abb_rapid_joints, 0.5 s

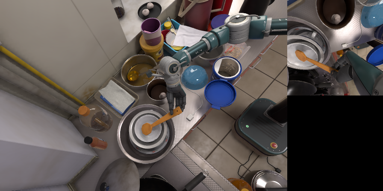R joints 52 65 -43 57 -76 79 -48, 607 -465 222, 72 60 -34, -42 -1 -91, 0, tips 16 38 123, 21 52 126, 3 50 124, -12 47 121, -27 49 110. Torso joints 780. Camera 773 -280 1017, -15 -40 -90, -70 69 -18
MoveAbsJ [51.7,64.6,-43.3,57.0,-76.0,78.7,-47.8], vmax, fine, tool0;
g_MoveTo 0.0;
Set_thumb [16.2,37.6,123.3];
Set_index [21.1,51.7,126.1];
Set_middle [3.4,49.6,124.5];
Set_ring [-11.8,47.0,121.4];
Set_little [-27.2,49.2,109.6];
Set_torso [779.6];

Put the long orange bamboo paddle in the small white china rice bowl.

MoveAbsJ [50.9,62.0,-43.8,52.5,-76.5,77.3,-51.2], vmax, fine, tool0;
Set_thumb [14.4,71.7,105.3];
Set_index [18.1,23.9,111.1];
Set_middle [4.4,42.8,121.0];
Set_ring [-11.0,42.6,119.2];
Set_little [-27.1,49.2,109.6];
